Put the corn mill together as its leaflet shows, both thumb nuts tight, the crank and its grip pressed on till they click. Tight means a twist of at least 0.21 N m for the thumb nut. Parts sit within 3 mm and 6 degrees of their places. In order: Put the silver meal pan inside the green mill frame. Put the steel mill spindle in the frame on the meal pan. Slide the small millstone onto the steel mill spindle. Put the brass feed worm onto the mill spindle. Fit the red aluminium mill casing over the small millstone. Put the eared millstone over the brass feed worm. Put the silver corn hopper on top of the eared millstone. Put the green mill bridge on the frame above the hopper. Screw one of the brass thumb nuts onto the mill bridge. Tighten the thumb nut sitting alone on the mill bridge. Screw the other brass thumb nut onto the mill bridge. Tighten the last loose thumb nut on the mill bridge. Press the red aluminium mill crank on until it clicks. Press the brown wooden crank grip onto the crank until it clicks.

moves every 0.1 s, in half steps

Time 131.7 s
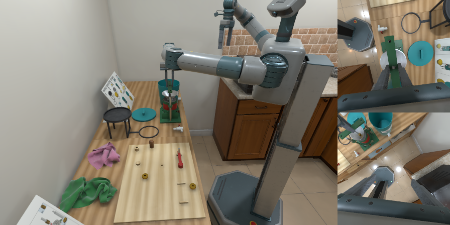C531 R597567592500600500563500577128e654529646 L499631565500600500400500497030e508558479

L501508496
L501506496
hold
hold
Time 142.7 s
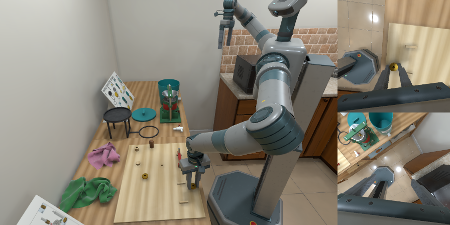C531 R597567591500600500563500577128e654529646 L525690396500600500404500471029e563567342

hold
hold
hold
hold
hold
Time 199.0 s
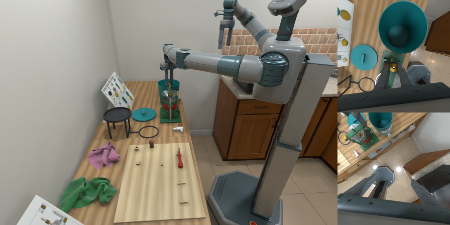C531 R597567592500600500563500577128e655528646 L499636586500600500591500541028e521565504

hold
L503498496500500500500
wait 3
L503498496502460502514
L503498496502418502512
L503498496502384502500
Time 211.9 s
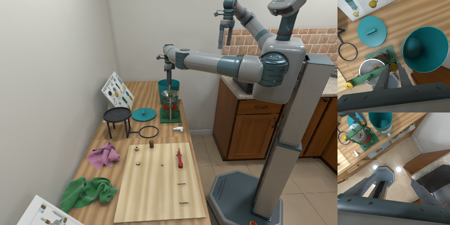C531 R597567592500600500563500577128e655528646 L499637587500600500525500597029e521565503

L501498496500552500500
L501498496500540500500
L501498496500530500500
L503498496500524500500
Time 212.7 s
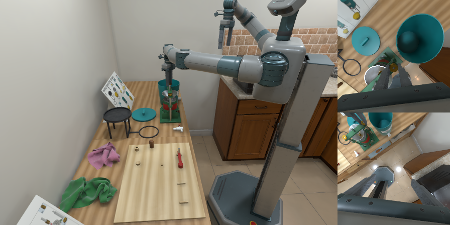C531 R597567592500600500563500577128e655528646 L498637587500600500557500582028e521565504

L503498496500494500500
hold
hold
hold
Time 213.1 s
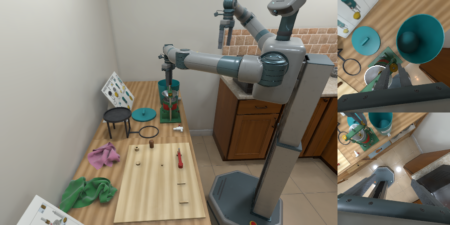C531 R597567592500600500563500577128e655528646 L498637587500600500554500584028e521565504

hold
L503498496500514500500
L503498496500532500500
L503498496500542500500
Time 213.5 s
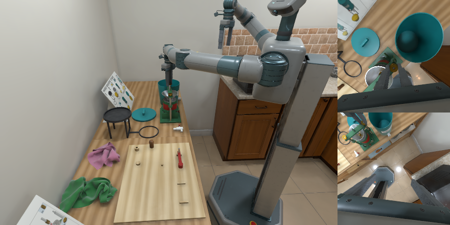C531 R597567592500600500563500577128e655528646 L498637587500600500560500580028e521565504

L503498496500540500500
L501498496500528500500
hold
hold
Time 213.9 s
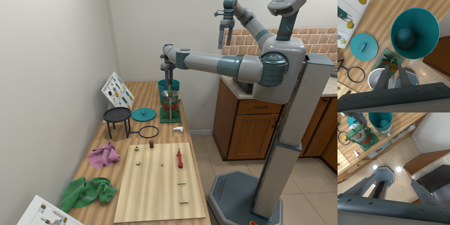C531 R597567592500600500563500577128e655528646 L498637587500600500571500571028e521565504

L503498496502506500500
hold
hold
hold
hold
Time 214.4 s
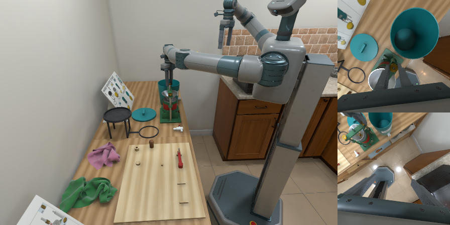C531 R597567592500600500563500577128e655528646 L498637587500600500571500570028e521565504

L503498496500502500518
hold
L501496496
L501496496500502500500
hold
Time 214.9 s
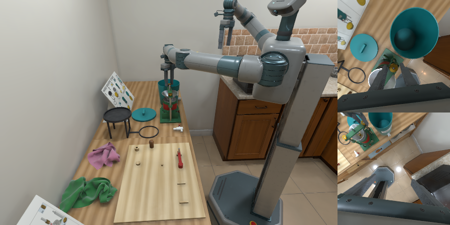C531 R597567592500600500563500577128e655528646 L498637587500600500572500570046e521565504

hold
hold
L501480496
L505466493500496500500
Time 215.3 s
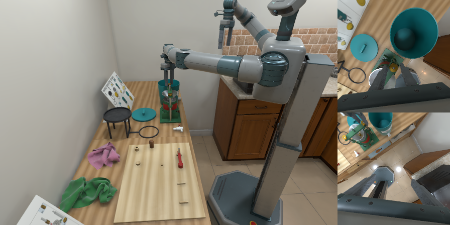C531 R597567592500600500563500577128e655528646 L498635587500600500572500569046e521565504

L524460478500488500500
L545468459500476500500
L567488440500466500500
L577504428500458500500
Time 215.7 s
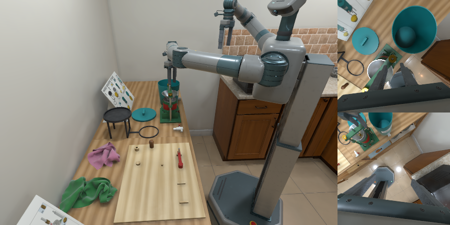C531 R597567592500600500563500577128e655528646 L506631581499600500562500578046e517561497

L581514418500454498500
L577520414500452498500
L567522404500452498500
L556526394498452498500
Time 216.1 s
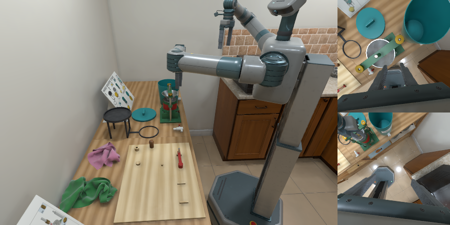C531 R597567592500600500563500577128e655528646 L517635567498600501540500592046e509562484

L542526385498452498500
L530526381499450496500
L521526378500450498500
L515528375500450498500
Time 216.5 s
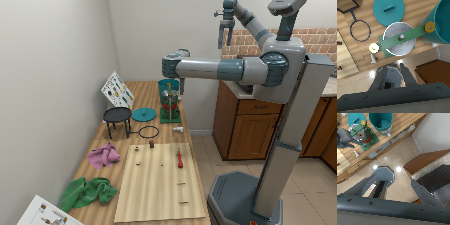C531 R597567592500600500563500577128e655528646 L522639549499600501513499599046e504564468

L513526372498452498500
L513522374498452498500
L513522376498452498500
L513524376498452498500
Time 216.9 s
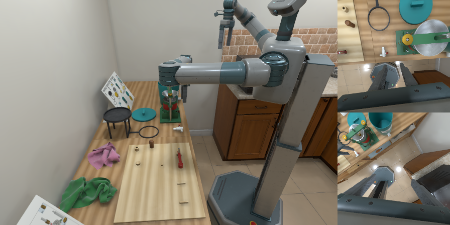C531 R597567592500600500563500577128e655528646 L523643529499600501486499599046e500567449

L510528378498452498500
L507528377500452500500e504514383
L505530377500452500500e509512384
L502528379498452500500
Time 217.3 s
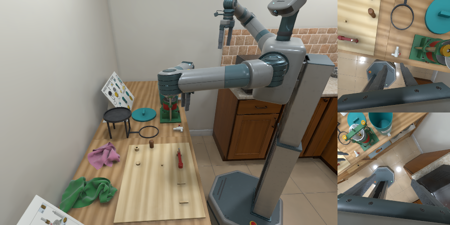C531 R597567591500600500563500577128e655528646 L524648509499600501460499591046e501570430

L500526380498452498500
L498526382498452498500
L493530383500452500500
L491534385500452500500
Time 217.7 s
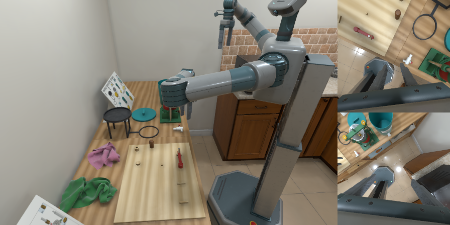C531 R597567591500600500563500577128e655528646 L523653490500600500436500577046e505572410

L487536384500452500500
L487538382498452500500
L483538382498452500500e555504388
L479538383498452500500e561500391
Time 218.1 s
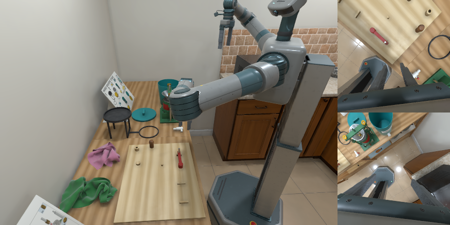C531 R597567591500600500563500577128e655528646 L520659472500600500418500557046e513575391

L477536383500452500500e566496396
L477534383500452500500
L481536383500452500500
L481536385500452502500
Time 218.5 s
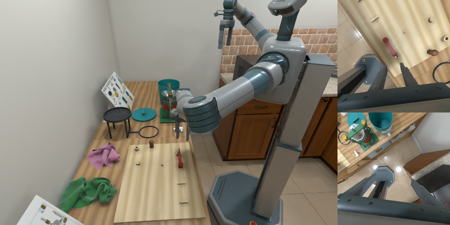C531 R597567591500600500563500577128e655528646 L516665453500600500406500533046e524574373

L483538386500452502500
L483538386500454500500
L484536392498456500500
L486536404498460500500
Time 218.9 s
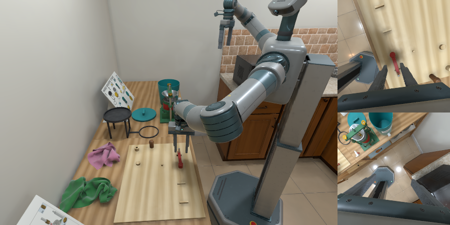C531 R597567591500600500563500577128e655528646 L513672435501600500400501508046e536572360

L491536432500470502500
L495536457500482502500
L499526480
hold
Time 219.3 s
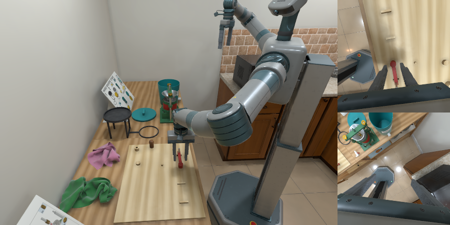C531 R597567591500600500563500577128e655528646 L512677427500600500400500497046e540572356

hold
hold
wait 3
L502498502
L501498504
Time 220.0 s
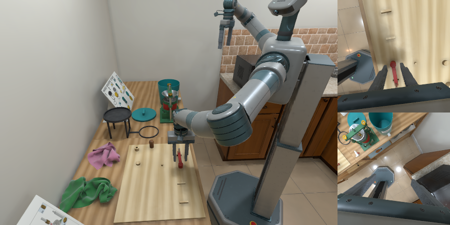C531 R597567591500600500563500577128e655528646 L512678427500600500400500497046e540572357

hold
hold
hold
L508516503500498500500
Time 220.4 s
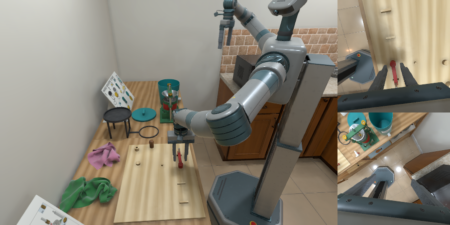C531 R597567591500600500563500577128e655528646 L512678428500600500400500497046e540572357

L511534506
L511550506
L508556503500498500500
L504550503
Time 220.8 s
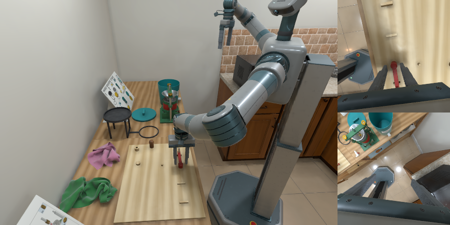C531 R597567591500600500563500577128e655528646 L513686429500600500400500496046e538575359

L502540500e483512517
L502524500
hold
hold
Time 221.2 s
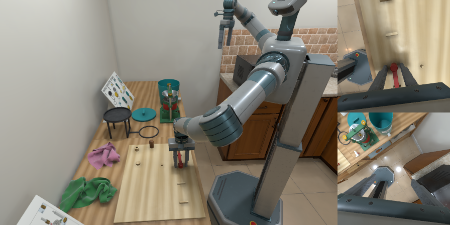C531 R597567591500600500563500577128e655528646 L513690429500600500400500495046e536576361

L500498500500500500460
L500498500500500500460
L502498500500500500460
L502498500500500500490
L502498498500500502490
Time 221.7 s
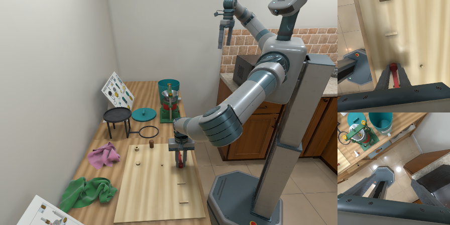C531 R597567591500600500563500577128e655528646 L513690429500600500400500495025e536576361

L502498498500500502490
hold
L502498500500500500500
hold
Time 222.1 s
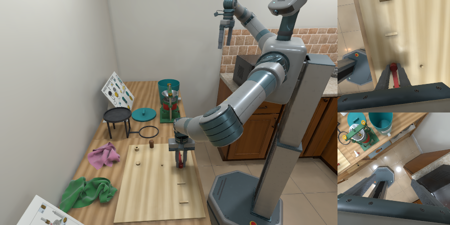C531 R597567591500600500563500577128e655528646 L513690429500600500400500495025e536576361

L502498500
hold
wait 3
L502480500
L502460502
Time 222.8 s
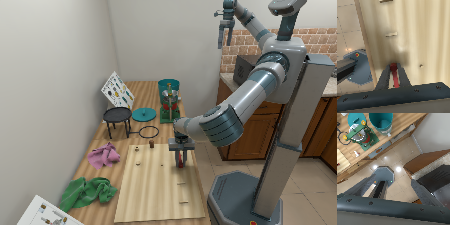C531 R597567591500600500563500577128e655528646 L513689429500600500400500495025e536576361

L499440518
L498426536
L495416564
L494406586
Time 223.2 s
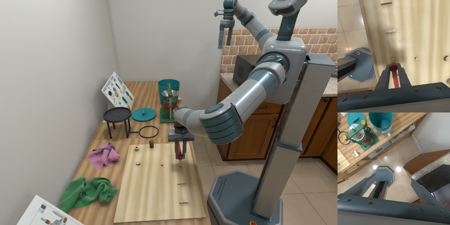C531 R597567591500600500563500577128e655528646 L512677435500600500400500495025e536574361

L493404602
L494404608e433492570
L492404610e430488577
L492404610e429482583
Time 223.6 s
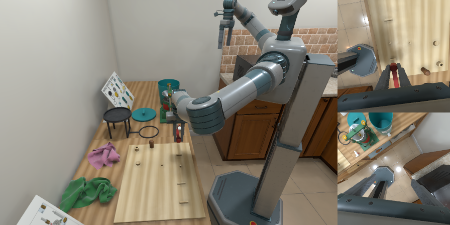C531 R597567591500600500563500577128e655528646 L510662453500600500400500495025e527573370

L492406610500502500500
L493410612
L492416618
L492422622
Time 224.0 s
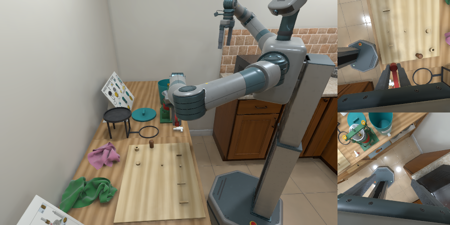C531 R597567591500600500563500577128e655528646 L508648471500600500400500496025e516570385

L491428626
L491432628e442470626
L490436630
L490440632
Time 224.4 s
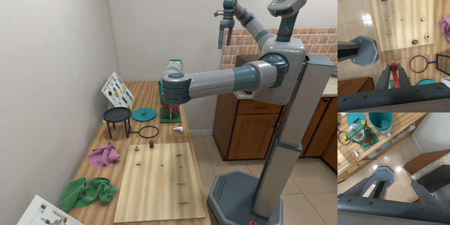C531 R597567591500600500563500577128e655529646 L506637492500600499400500496025e506566405

L490444634
L490450634
L489460638
L486464642
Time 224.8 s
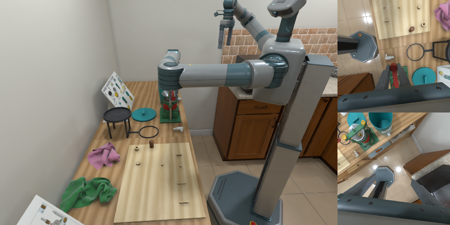C531 R597567591500600500563500577128e655529646 L504630515500600499400500496025e501562427

L486464642
L486460642
L488460642502502502500e510474644
L488460642
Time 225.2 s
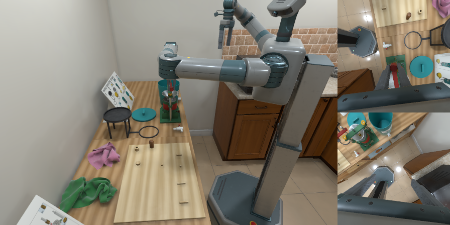C531 R597567592500600500563500577128e655529646 L502624538501600499400501497025e501559450

L488464642
L489468636
L493480616
L493496588
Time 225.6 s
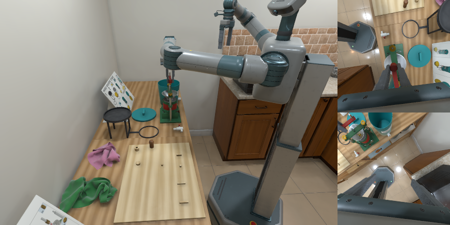C531 R597567592500600500563500577128e655528646 L500619560501600499400500497025e506555473

L495516552
L496526522
L497524504
hold
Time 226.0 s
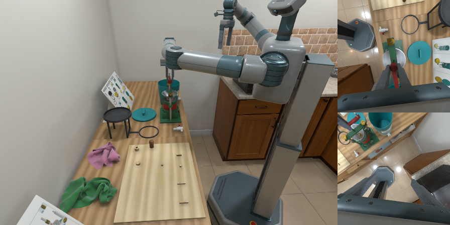C531 R597567591500600500563500577128e655528646 L500623565500600499400500497025e508557480

hold
hold
hold
hold
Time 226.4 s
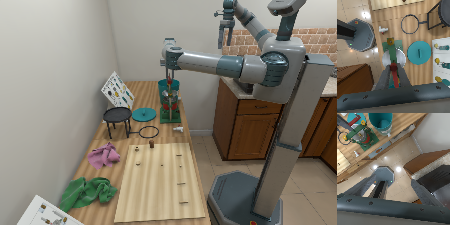C531 R597567592500600500563500577128e655528646 L500624565500600499400500497025e508558480

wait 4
L501496494
hold
hold
L501498494
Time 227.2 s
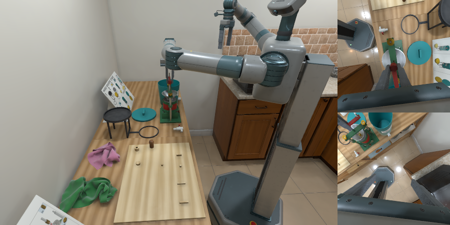C531 R597567592500600500563500577128e655528646 L500623565500600499400500497025e508558479

hold
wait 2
L501498496
L499504496
L497508495
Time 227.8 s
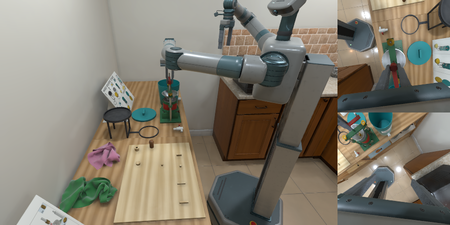C531 R597567592500600500563500577128e655528646 L500624564500600499400500497025e508558479

L497510495500502500500
L499508496
L501508496
L501510496
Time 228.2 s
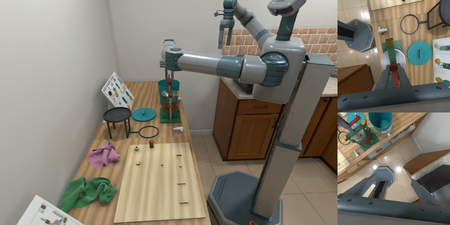C531 R597567592500600500563500577128e655528646 L499626564500600499400500498025e507559479

L501510496
L501510496
L501512496
L501516496
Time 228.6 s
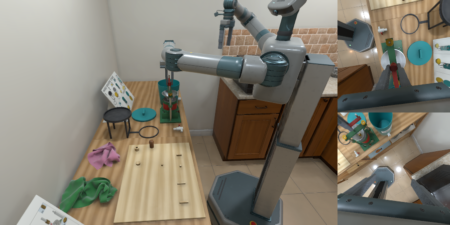C531 R598567591500600500563500577128e655528646 L499626564500600500400500498025e507560479

L501498496
hold
hold
hold
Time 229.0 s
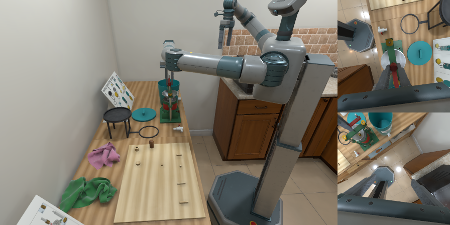C531 R597567592500600500563500577128e655528646 L499626564500600499400500498025e507560479

hold
hold
hold
L502496498502498500500
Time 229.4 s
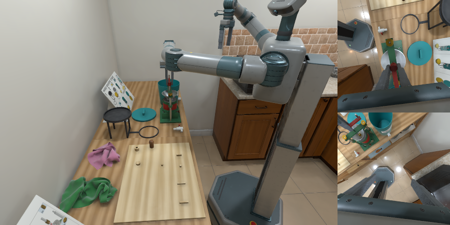C531 R597567592500600500563500577128e655528646 L499626564500600499400500498025e507560479

L504496501
L504498501
L502500498
L502504498
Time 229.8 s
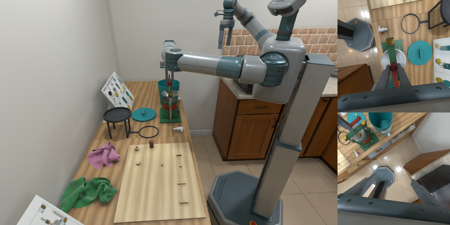C531 R597567592500600500563500577128e655528646 L499627564500600500400500497025e507560479

L503508496
L503510496
L503510496
L501508496
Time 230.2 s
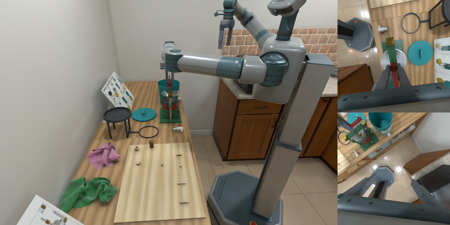C531 R597567592500600500563500577128e655528646 L499629564500600500400500497025e507561479

L501508496
L501510496
L503510496
L501510496
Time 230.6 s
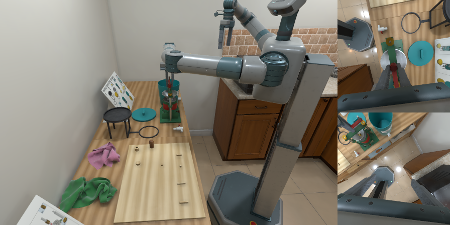C531 R597567592500600500563500577128e655528646 L499630564500600500400500497025e507562479

L501510496
hold
hold
hold
L501498496500500500500
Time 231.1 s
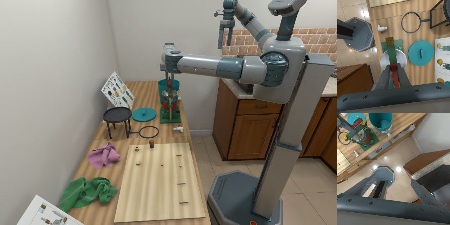C531 R598567592500600500563500577128e655528646 L499631564500600501400500497025e507562479

hold
hold
hold
hold
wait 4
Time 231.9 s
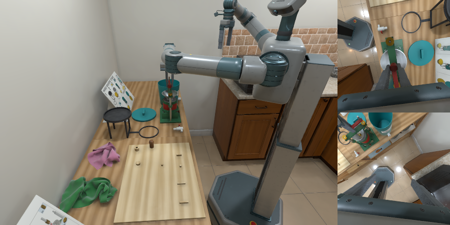C531 R597567592500600500563500577128e655528646 L499631564500600501400500497025e507562478

L501498496500500500517
L501502496
L501506496
hold
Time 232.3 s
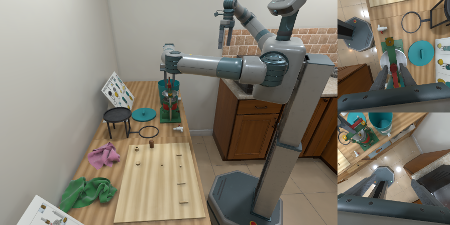C531 R597567592500600500563500577128e655528646 L499632564500600500400500497042e507563478

hold
hold
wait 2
L501482496
L501462492
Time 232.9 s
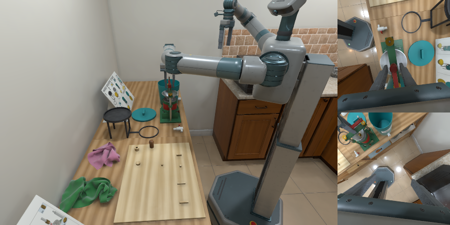C531 R597567592500600500563500577128e655528646 L499632564500600500400500497042e507563478

L494444475
L488436451500500500510
L476442417
L468454389
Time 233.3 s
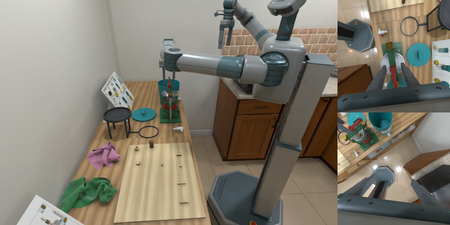C531 R597567592500600500563500577128e655528646 L497623558500600501400500497052e505558472

L463470370
L461484361498500500500
L461496361
L460502363
